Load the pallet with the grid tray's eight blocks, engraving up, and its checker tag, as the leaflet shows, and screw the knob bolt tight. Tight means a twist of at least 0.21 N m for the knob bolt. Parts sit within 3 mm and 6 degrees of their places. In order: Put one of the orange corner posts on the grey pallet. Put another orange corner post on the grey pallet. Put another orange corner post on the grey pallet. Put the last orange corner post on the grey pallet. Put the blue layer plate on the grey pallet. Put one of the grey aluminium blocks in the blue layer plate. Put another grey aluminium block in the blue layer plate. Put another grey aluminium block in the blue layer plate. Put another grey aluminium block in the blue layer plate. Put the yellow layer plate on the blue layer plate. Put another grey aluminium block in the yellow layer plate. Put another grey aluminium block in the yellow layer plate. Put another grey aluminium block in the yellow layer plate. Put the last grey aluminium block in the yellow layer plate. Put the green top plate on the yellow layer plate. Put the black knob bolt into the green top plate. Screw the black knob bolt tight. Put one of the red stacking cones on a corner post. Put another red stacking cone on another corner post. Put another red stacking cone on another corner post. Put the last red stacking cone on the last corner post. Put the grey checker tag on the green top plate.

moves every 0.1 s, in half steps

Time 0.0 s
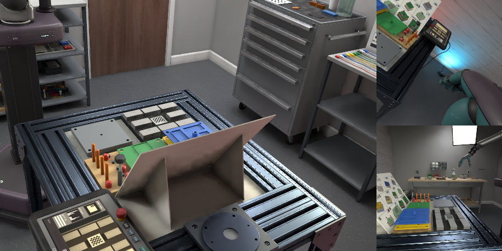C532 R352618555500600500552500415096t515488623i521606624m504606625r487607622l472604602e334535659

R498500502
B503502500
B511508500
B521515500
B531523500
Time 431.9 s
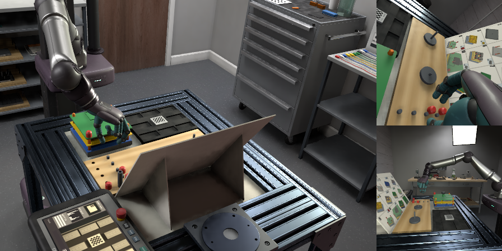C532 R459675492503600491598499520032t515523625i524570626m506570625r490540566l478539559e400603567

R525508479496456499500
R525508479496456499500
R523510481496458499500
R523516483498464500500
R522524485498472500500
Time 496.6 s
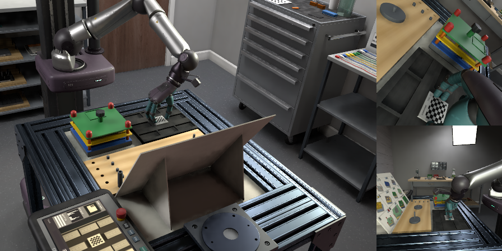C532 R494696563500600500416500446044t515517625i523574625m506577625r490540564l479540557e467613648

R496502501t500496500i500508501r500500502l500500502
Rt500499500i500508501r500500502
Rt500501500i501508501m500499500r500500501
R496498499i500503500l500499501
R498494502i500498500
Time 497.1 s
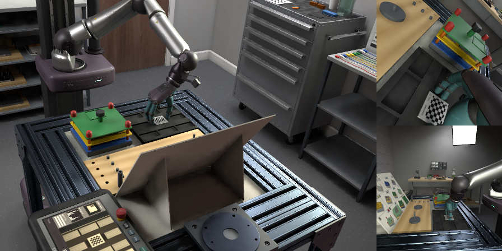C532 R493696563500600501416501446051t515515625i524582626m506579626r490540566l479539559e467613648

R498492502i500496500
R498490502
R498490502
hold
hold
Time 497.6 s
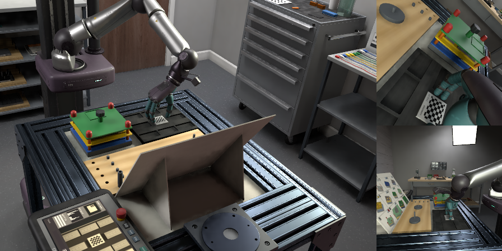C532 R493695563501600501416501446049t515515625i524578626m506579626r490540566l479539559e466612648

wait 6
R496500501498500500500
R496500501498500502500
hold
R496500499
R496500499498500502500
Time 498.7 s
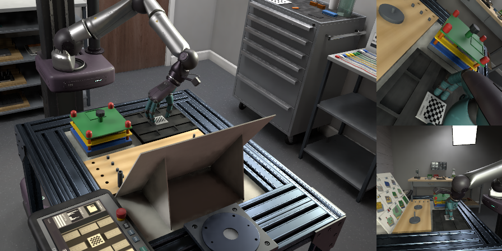C532 R493695563500600500416500446049t515515625i524578626m506579626r490540566l479539559e467613648

hold
hold
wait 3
R496500501
R498502502
hold
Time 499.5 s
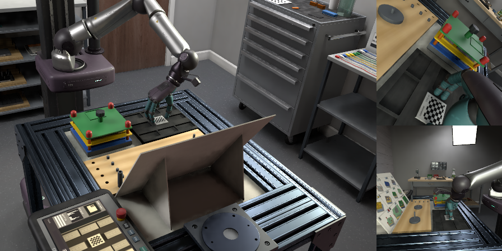C532 R493695563499600499416499446049t515515625i524578626m506579626r490540566l479539559e467613649

R498504500
R498504500
R498504498
R498504500
R498504500
R498504502
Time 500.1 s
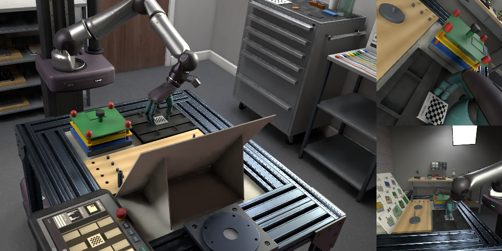C532 R493696563499600499416499446048t515515625i524578626m506579626r490540566l479539559e467614648

hold
hold
R498506502t501500500
R498508502
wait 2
R498508502t500505500i500494500m500495500
hold
Ri500497500m500495500
Ri500500499m500500499
hold
Rt501501500i500498500m500499500
Rt501505500i499495500m500496500r500500499
Rt501508499i499493499m500495499r500500497l500500498
Rt501508499i499494499m500495499
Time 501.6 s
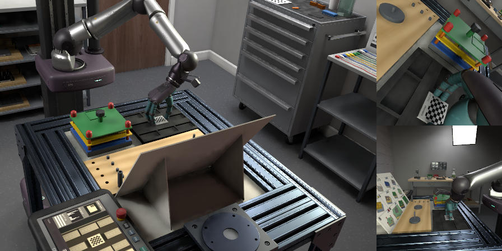C532 R493696563500600499416499446044t515516624i524575625m506576625r490540564l479539558e467614648

Rr500500497l501500497
Rr500500497
R498506502r500500497l501501497
R497504504
R497502504
R499498504r500501498l500501499
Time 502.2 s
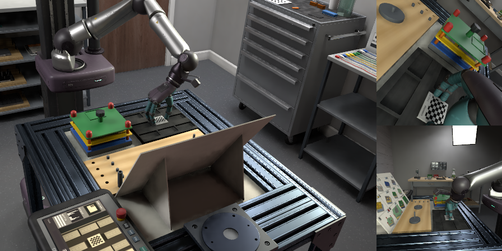C532 R493696563500600499416499446043t515517624i524575625m506575625r490540560l480540554e467614648

R500496502
R498492502
R498492500t500506500i500496500m500496500r499501499l500501499
R498490500t500505499i500497499r499501499
R498488500m500496499r500501498l500501498
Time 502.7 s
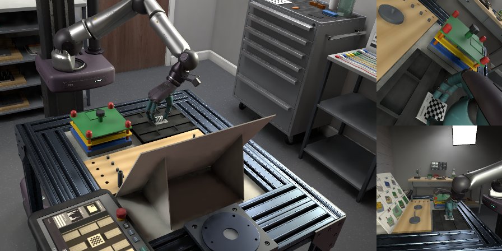C532 R493695563499600499416498446033t515525624i523571625m506573625r490541558l479541553e467613648

Ri500497500r500501498
R498492502t500501500i500498500l500500498
R498496502r500501499
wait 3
Rr499501499
hold
hold
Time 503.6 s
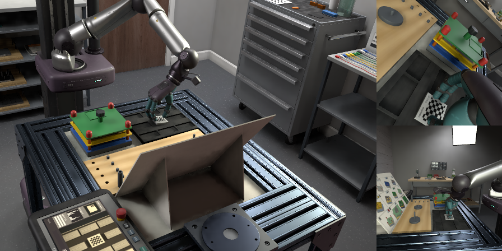C532 R493694563499600499416498446030t516527623i523570625m507572625r490543556l478541551e467613649

hold
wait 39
R500500502
R500502500
R500504500
R498504500
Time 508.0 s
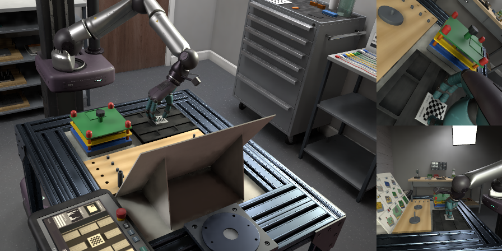C532 R493695563499600499416498446030t516527623i523570625m507573625r490543556l478541551e467613648

R498504500
hold
R498502502
hold
hold
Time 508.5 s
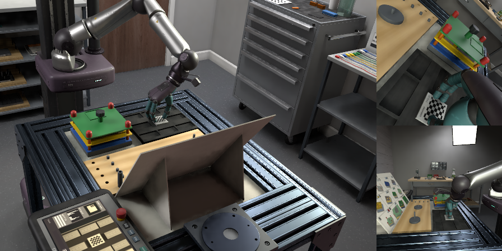C532 R493695563499600499416499446030t516527623i523570625m507573625r490543556l478541551e467613648

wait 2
Rt500497500i500501500m500499500r500499502l500499501
Rt500492501i500505500m500503500r500498505l501499503
Rt499489501i500507500m500505500r501496507l501498507
Rt499490501i500507500m500505500r500498507l500499505
Rr500499505l500499503
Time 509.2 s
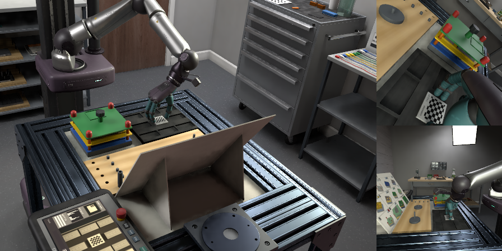C532 R493695563499600499416499446047t515516624i523577625m507577625r490540563l478539557e467613649

Rt500498500r500501503l500500502
Rr500500502
Rl500500502
hold
Rl500500501
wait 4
R500500502
hold
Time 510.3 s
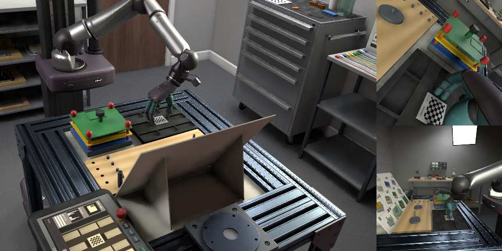C532 R493695563499600499416499446048t515515624i523578625m507578625r490540566l478539559e467613648

R500502502
R498502502
R498504502
R498504502
R498504502
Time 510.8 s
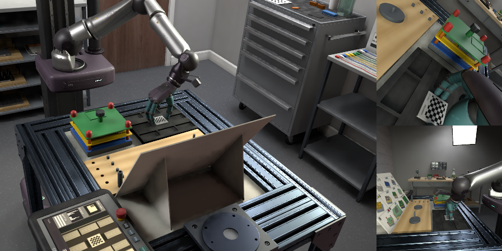C532 R493696563499600499416499446048t515515624i523578625m507578625r490540566l478539559e467614649

R498504500
R498504500
R498506498
hold
hold
Rt502501501
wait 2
Rt502505500i500496500m500495500
R498506502t501505500
Ri500496501m500499501
